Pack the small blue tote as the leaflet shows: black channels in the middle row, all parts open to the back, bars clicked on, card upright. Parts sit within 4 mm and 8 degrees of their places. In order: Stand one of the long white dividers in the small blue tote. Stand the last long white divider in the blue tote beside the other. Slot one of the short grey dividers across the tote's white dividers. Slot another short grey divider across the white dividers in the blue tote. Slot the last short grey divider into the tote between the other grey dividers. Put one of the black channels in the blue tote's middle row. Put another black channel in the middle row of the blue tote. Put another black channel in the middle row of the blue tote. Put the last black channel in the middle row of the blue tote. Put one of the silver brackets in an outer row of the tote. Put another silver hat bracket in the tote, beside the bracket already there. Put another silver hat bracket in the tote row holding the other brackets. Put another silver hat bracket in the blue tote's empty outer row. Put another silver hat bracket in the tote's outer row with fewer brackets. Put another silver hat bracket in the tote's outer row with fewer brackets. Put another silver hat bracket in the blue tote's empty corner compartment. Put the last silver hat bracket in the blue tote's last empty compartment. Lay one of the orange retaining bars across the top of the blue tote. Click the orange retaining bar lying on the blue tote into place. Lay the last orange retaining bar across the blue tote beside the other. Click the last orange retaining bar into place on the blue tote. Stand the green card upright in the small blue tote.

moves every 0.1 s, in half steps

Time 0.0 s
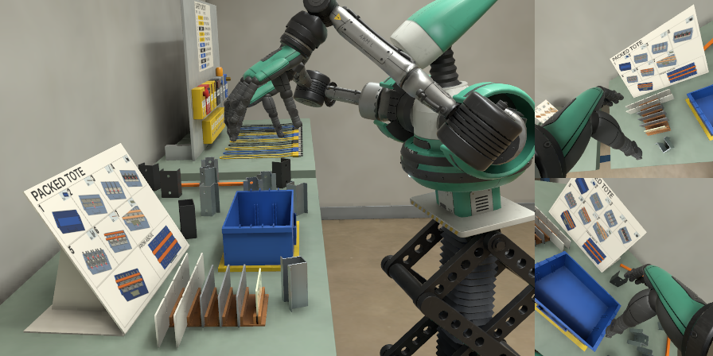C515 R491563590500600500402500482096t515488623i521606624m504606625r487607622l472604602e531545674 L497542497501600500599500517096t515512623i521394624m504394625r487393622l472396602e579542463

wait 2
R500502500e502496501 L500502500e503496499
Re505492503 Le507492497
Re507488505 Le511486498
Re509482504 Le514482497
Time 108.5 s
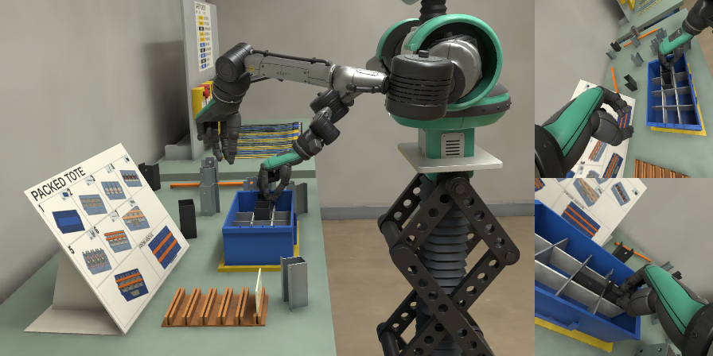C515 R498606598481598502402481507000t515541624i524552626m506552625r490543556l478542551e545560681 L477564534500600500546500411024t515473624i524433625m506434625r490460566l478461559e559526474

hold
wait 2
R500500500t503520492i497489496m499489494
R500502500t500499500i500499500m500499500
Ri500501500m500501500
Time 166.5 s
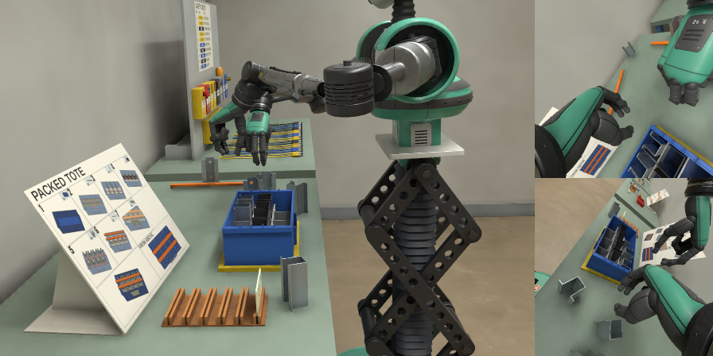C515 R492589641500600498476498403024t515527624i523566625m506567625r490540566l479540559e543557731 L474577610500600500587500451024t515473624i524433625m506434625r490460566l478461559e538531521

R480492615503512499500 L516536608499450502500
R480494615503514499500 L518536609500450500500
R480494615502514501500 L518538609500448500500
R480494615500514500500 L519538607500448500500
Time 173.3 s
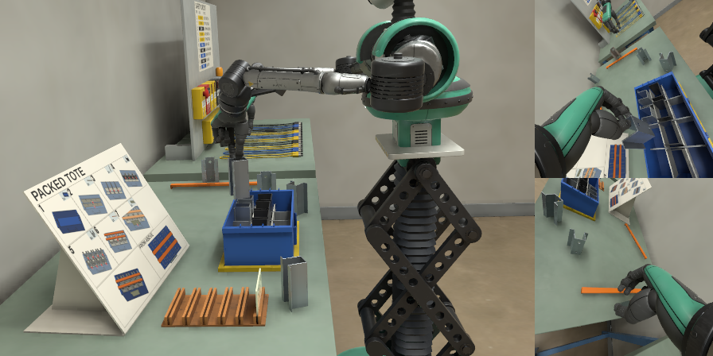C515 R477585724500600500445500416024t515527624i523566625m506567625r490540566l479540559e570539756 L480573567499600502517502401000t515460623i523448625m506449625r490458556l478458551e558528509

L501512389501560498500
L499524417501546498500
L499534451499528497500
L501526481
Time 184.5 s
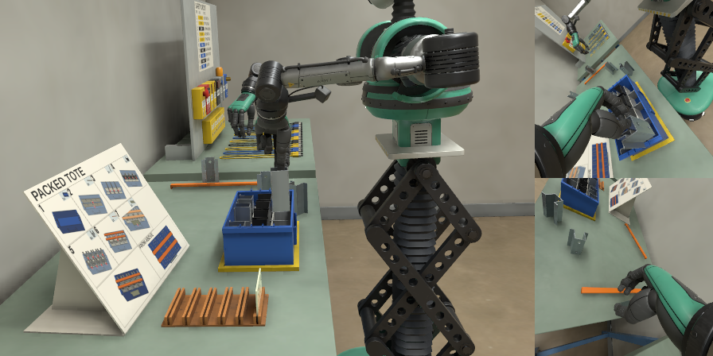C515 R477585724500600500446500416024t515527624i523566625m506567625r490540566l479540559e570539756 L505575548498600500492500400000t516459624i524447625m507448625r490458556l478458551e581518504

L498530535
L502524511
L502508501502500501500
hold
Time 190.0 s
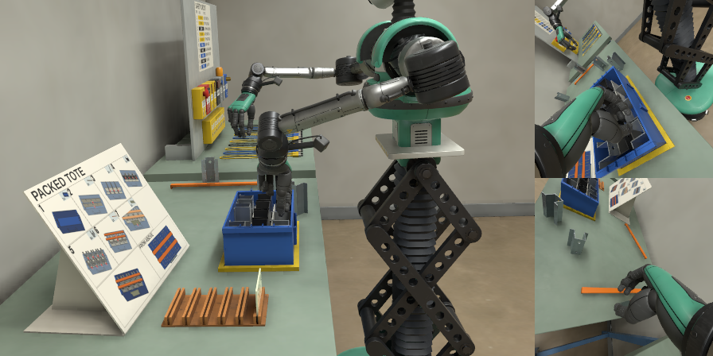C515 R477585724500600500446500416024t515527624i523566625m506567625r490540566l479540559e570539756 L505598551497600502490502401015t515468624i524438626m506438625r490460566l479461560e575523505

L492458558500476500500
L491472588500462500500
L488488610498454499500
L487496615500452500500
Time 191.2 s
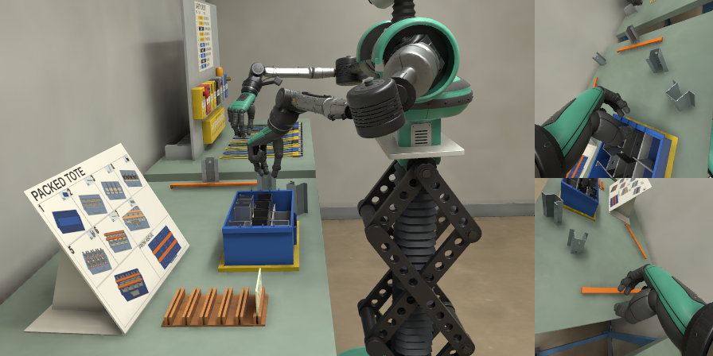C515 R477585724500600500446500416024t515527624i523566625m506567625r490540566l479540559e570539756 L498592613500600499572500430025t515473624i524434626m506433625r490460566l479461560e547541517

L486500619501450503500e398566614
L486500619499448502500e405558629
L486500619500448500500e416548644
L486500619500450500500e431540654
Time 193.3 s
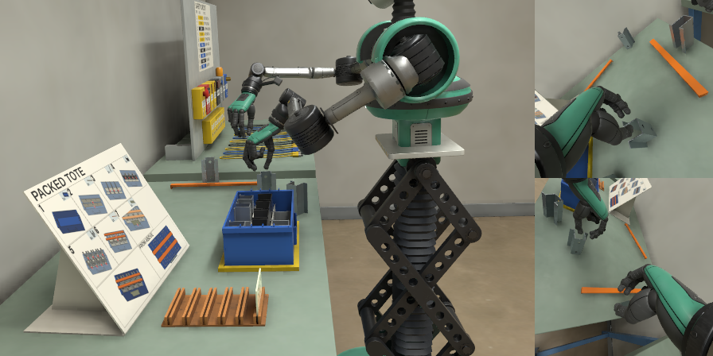C515 R477585724500600500445500416024t515527624i523566625m506567625r490540566l479540559e570539756 L491602669500600499600500506018t515470624i524438626m506437625r490460566l479461560e523561586

L500538500t500497501i500506500m500505500
L501526498t500497500i500506500m500505500
Lt500496500i500506500m500505500
Lt500495500i500506500m500505500
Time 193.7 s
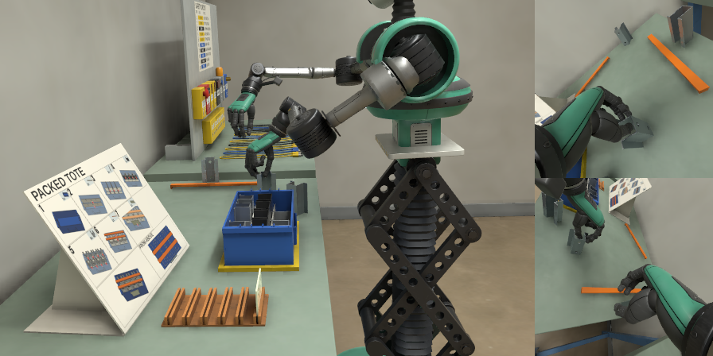C515 R477585724500600500446500416024t515527624i523566625m506567625r490540566l479540559e570539756 L491607669500600499600500506008t515467624i524444626m506443625r490460566l479461560e524563585

Li500505500m500505500
Lt500495500i500502499m500505500
Lt500495500m500504500
Lt501492498i498506498m500503498l500500499
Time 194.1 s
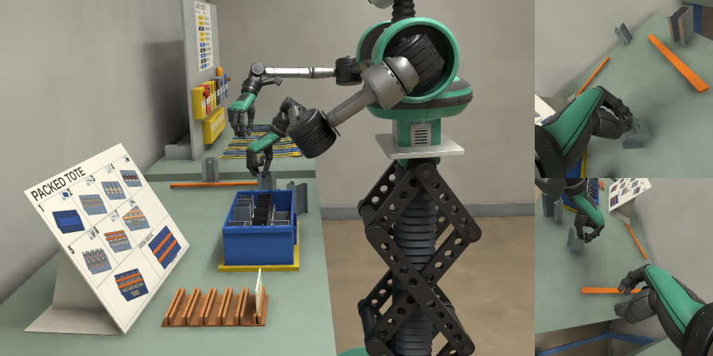C515 R477585724500600500445500416024t515527624i523566625m506567625r490540566l479540559e570539756 L491607669500600499600500506001t515463625i524447626m506447626r490460566l479461560e524563585

Lt503477490i496514495m499510494r500499498l500500498
Lt505465480i494521491m498517489r500500497l501500497
L500498500t506461477i494522489m498519488
L500484500i493522489m498519488r500500497l501499497
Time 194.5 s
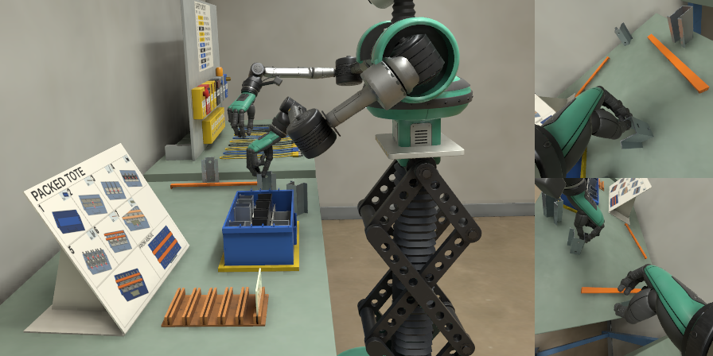C515 R477585724500600500445500416024t515527624i523566625m506567625r490540566l479540559e570539756 L491607669500600499600500506000t515461624i524450626m507448625r491460563l479461557e524563585

L500470500r500500497e490486500
L500456500l500500498
L500452500r500500497l500500498
L500456500
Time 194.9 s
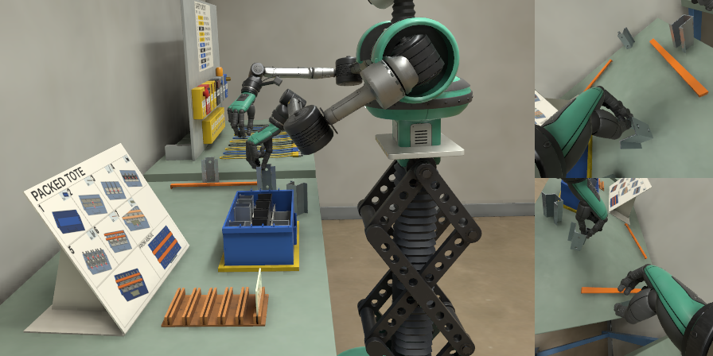C515 R477585724500600500446500416024t515527624i523566625m506567625r490540566l479540559e570539756 L491600669500600499600500506000t515461624i525451625m506448625r491460560l479461555e522560585

L502466501t506461477i493520490r499500497l500499498
L500482500
hold
L500498500r500499499l500499498
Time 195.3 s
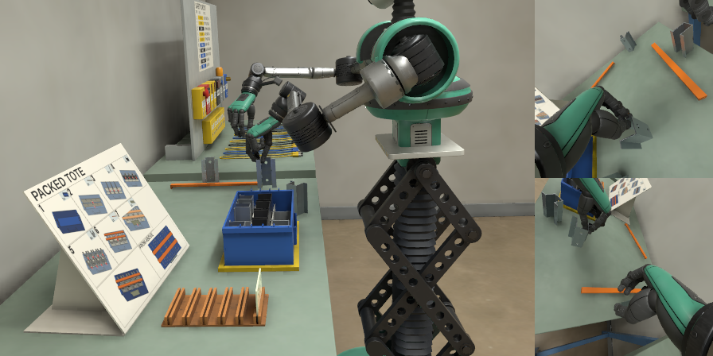C515 R477585724500600500445500416024t515527624i523566625m506567625r490540566l479540559e570539756 L491596669500600499600500506000t514461624i524450626m506448625r490460558l479460553e521559586

hold
hold
Lr500499499l500499499
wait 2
L500476500r500498499
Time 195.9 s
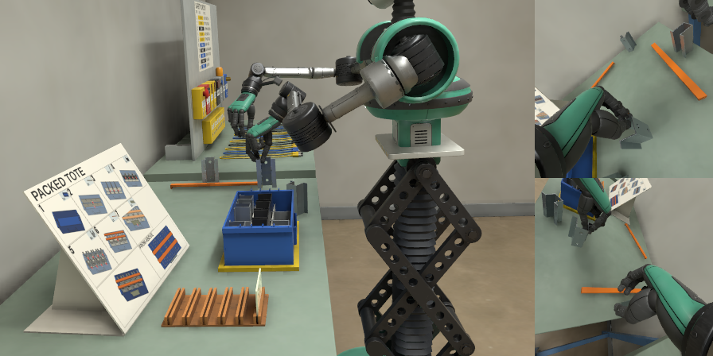C515 R477585724500600500445500416024t515527624i523566625m506567625r490540566l479540559e570539756 L491596669500600499600500506000t514461624i524450626m506448625r490458556l478458551e522559586

L501452498
L501420498
L502406489500504500500e475450495
L506408463500518500500e463432451
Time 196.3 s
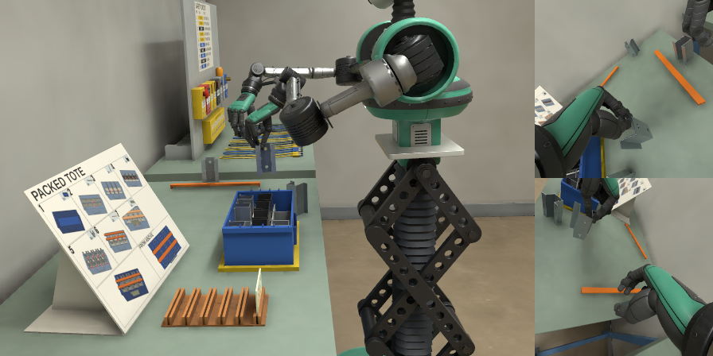C515 R477585724500600500445500416024t515527624i523566625m506567625r490540566l479540559e570539756 L491583669500600499600500505000t514461624i524450626m506448625r490457556l478458550e519554586

L509428431500530500500e472444406
L513460403501542498500e494476370
L515484389501550498500e519496348
L517498383501552498500e539500337
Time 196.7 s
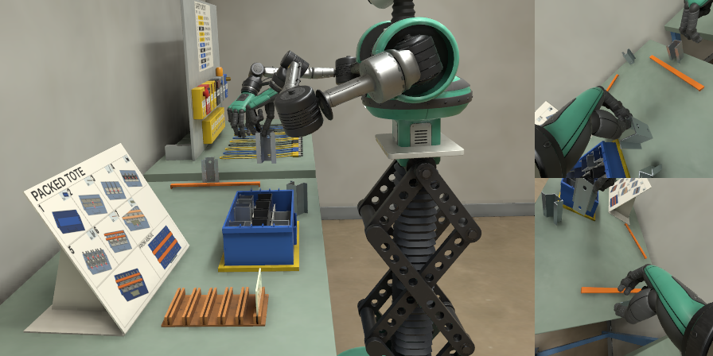C515 R477585724500600500445500416024t515527624i523566625m506567625r490540566l479540559e570539756 L493574652499600500598500479000t514461624i524450626m506448625r490457556l478458550e517547564

L517500383502552501500e557494338
L519500384500552500500e574486342
L519500384501552498500e592474352
L517498383501552498500
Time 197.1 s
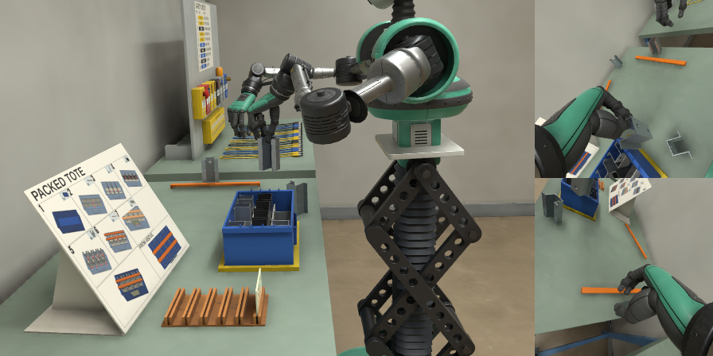C515 R477585724500600500445500416024t515527624i523566625m506567625r490540566l479540559e570539756 L497574629499600501584501446000t514461624i524450626m506448625r490457556l478458550e530544533

L517500383501554498500
L517500383501554498500
L516500385501552498500
L516500385501552498500
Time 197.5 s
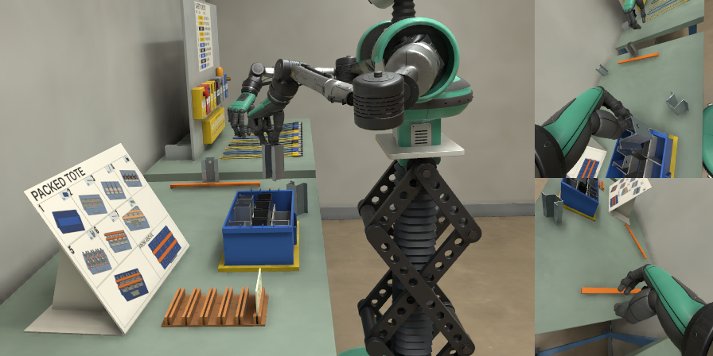C515 R477585724500600500446500416024t515527624i523566625m506567625r490540566l479540559e570539756 L500574607500600501559501419000t514461624i524450626m506448625r490457556l478458550e554534512

L516500385501552498500
L516498385501552498500
L516500385501552498500
L515504389501550498500
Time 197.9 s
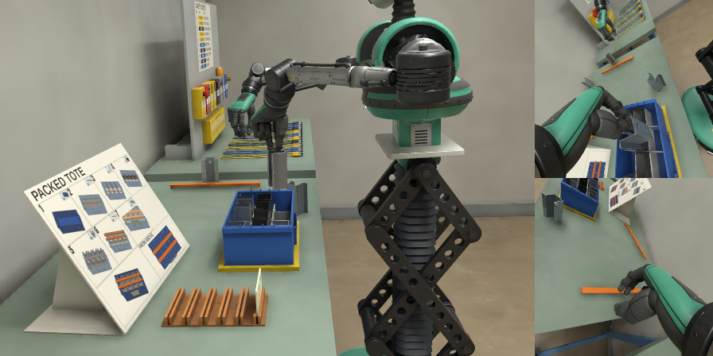C515 R477585724500600500445500416024t515527624i523566625m506567625r490540566l479540559e570539756 L504574584501600502527502404000t514461624i524450626m506448625r490457556l478458550e571524505

L514512398499546497500
L510524425499534497500
L507532454499520497500
L504524481499508497500
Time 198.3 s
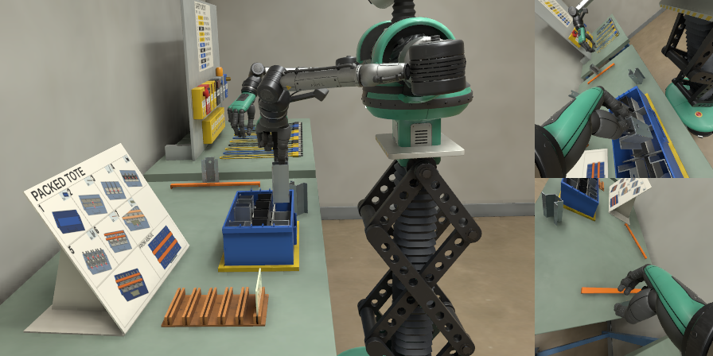C515 R477585724500600500445500416024t515527624i523566625m506567625r490540566l479540559e570539756 L506578569502600503503503400000t514461624i524450626m506448625r490457556l478458550e575521505

L502510494
hold
hold
hold
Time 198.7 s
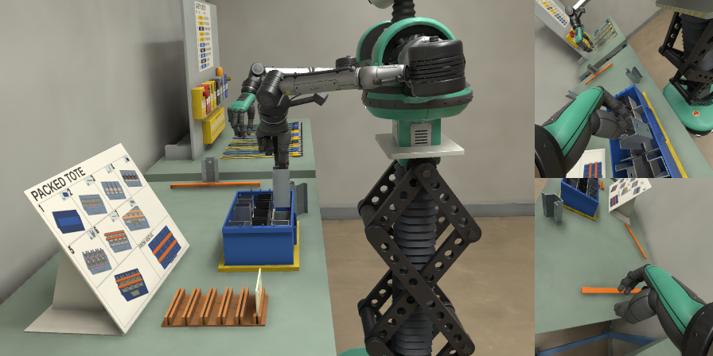C515 R477585724500600500446500416024t515527624i523566625m506567625r490540566l479540559e570539756 L506579568503600502503502400000t514461624i524450626m506448625r490457556l478458550e575521505

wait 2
L500518500
L498540499
L498560499503500499500
L498566499
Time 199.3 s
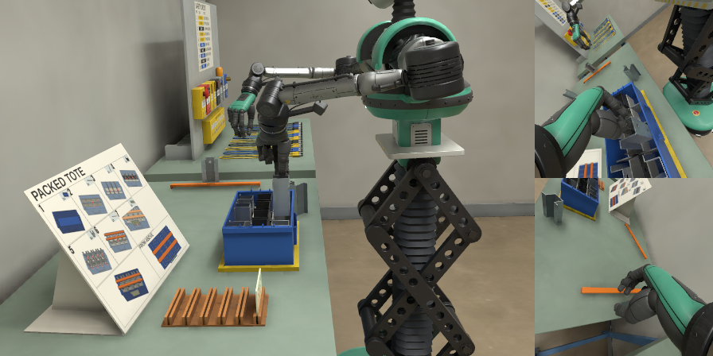C515 R477585724500600500445500416024t515527624i523566625m506567625r490540566l479540559e570539756 L506586568503600503502503400000t514461624i524450626m506448625r490457556l478458550e574523505

L501570498500500500500
L502568501
L500562500
L500552500
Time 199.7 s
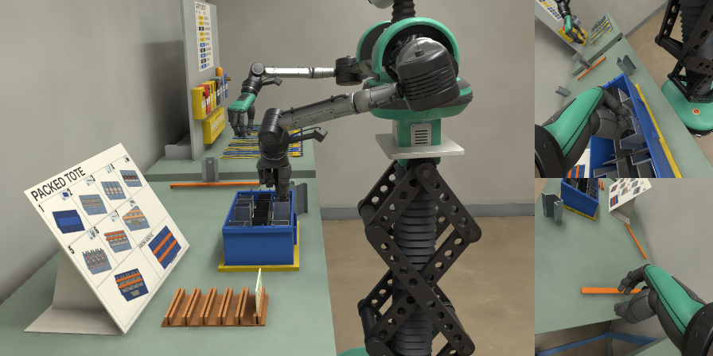C515 R477585724500600500446500416024t515527624i523566625m506567625r490540566l479540559e570539756 L506600568504600503502503400000t514461624i524450626m506448625r490457556l478458550e571527505

L501540498
L502526501
L500514500
hold
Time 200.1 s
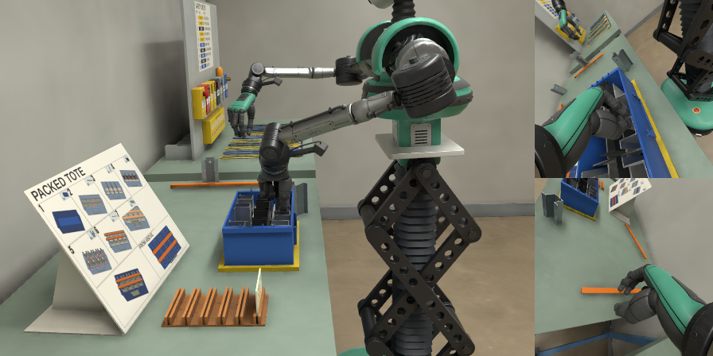C515 R477585724500600500445500416024t515527624i523566625m506567625r490540566l479540559e570539756 L506606568504600503502503400000t514461624i524450626m506448625r490457556l478458550e570529506

hold
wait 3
L497498501
hold
hold
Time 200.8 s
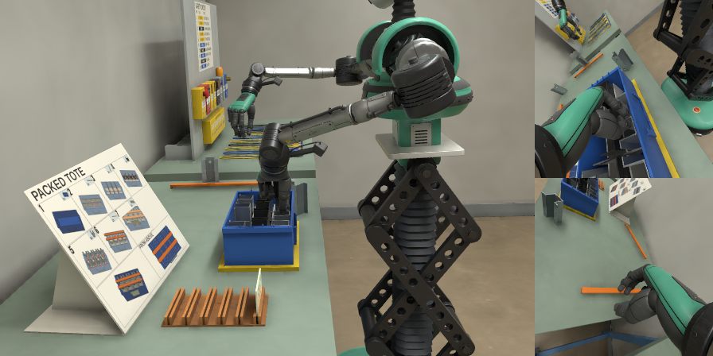C515 R477585724500600500445500416024t515527624i523566625m506567625r490540566l479540559e570539756 L506606568503600503502503400000t514461624i524450626m506448625r490457556l478458550e569529506

hold
L500500500t505470485i496515493m499515491
L500502500t501489496i499505498m500505497
Lt500501500i501500500m500499500
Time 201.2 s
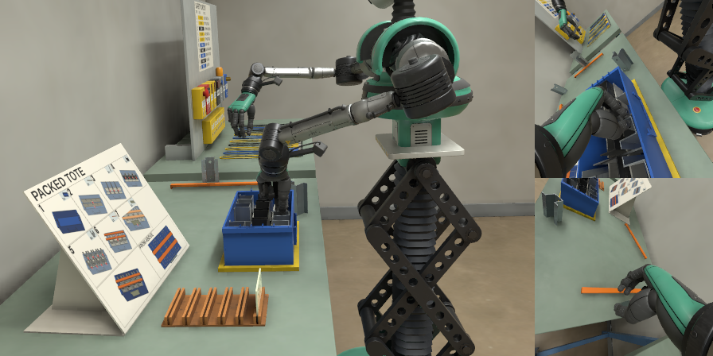C515 R477585724500600500446500416024t515527624i523566625m506567625r490540566l479540559e570539756 L505606568503600503502503400000t514461624i521449626m505448625r490457556l478458550e569529506

Lt501501500i502499500
Lt500501500i500499500m500498500
Lt500502500i500498500m500498500
Lt500505500i501490501m500494500r500501501l500501501
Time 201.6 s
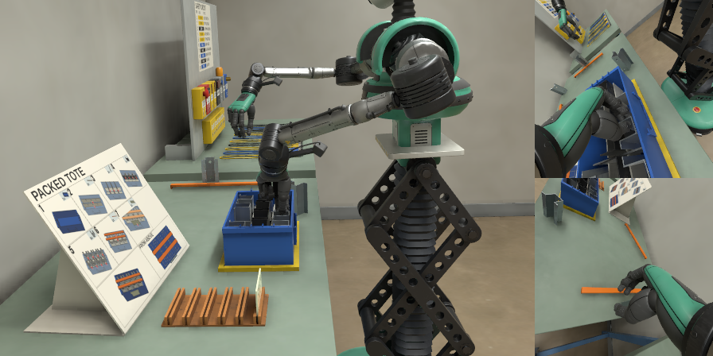C515 R477585724500600500445500416024t515527624i523566625m506567625r490540566l479540559e570539756 L505607568503600503502503400002t514464624i523447626m506446625r490457556l478458550e569529506

L500498500t501506500i500489500m500494500r500501502l501503503
L500482500t501503500i500494499r500502506l500501504
L500464500t501500500r500501504l501502504
L500458500r500501507l500501505
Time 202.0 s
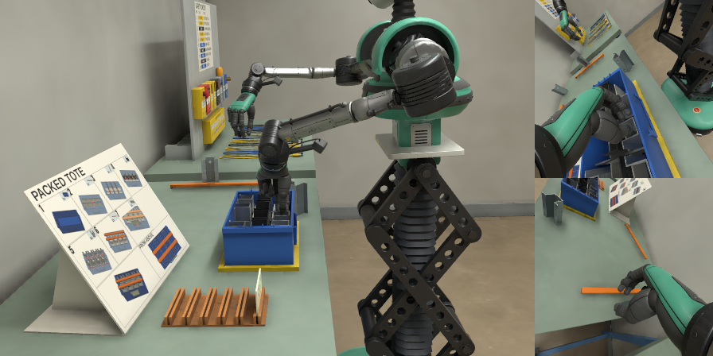C515 R477585724500600500446500416024t515527624i523566625m506567625r490540566l479540559e570539756 L505603568503600503502503400014t515468624i523439625m506440625r490459560l478460554e570528506

L502466501i500501500r500501505
L502480501t500499500l500500503
Ll501500502
Lr500500501
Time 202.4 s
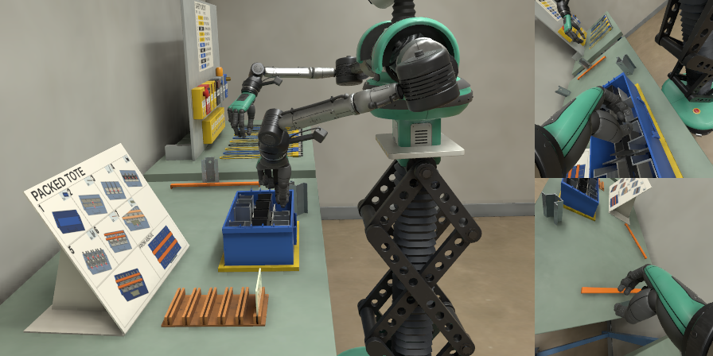C515 R477585724500600500445500416024t515527624i523566625m506567625r490540566l479540559e570539756 L506599568503600503502503400012t515467624i523440625m506440625r490460565l479461559e571526505

hold
hold
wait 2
R482502502500514500500 L500484500t500506500i500494500m500494500
R462506506500528500500 L500468500
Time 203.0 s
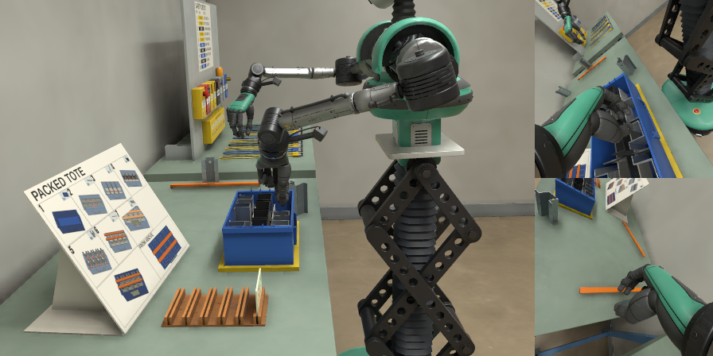C515 R475585724500600500441500419024t515527624i523566625m506567625r490540566l479540559e570539756 L505597568503600503502503400017t515469624i523437625m506437625r490460566l479461559e571526505

R439510507500544500500 L500454500
R428512509502554501500 L502452501
R419514508502558501500 L500458500
R416512510501560503500 L500470500
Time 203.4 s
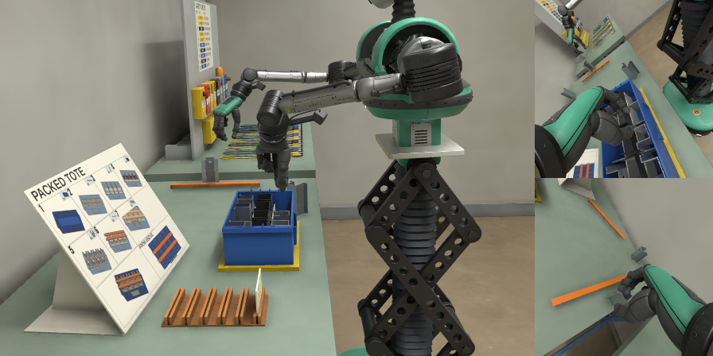C515 R460588726501600500416501445024t515527624i523566625m506567625r490540566l479540559e563543753 L506588568503600503502503400024t515472624i524434625m506434625r490460566l479461559e573523505

R416514510501562503500 L500484500
R418516510502562501500
R424524509502558501500
R432534507502550501500e450510463
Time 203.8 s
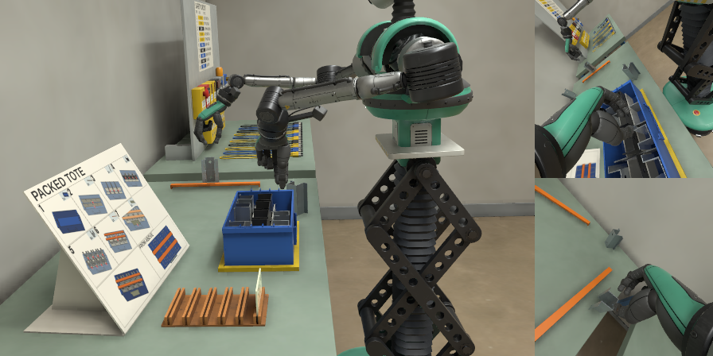C515 R445592728501600499401501483024t515527624i523566625m506567625r490540566l479540559e553546746 L506587568503600503502503400024t515472624i524434625m506434625r490460566l479461559e573523505

R457544507502532501500
R481544504502516501500
R496530502
hold
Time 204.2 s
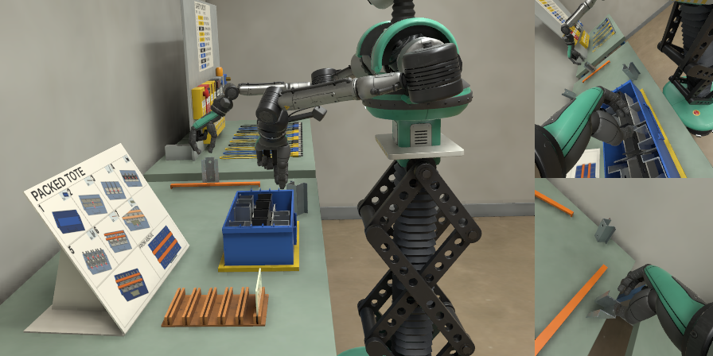C515 R440599728501600500400501494024t515527624i523566625m506567625r490540566l479540559e548548742 L505587568503600503502503400024t515472624i524434625m506434625r490460566l479461559e573523505

hold
R500500500
hold
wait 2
R500514500t500502500i500498500m500498500
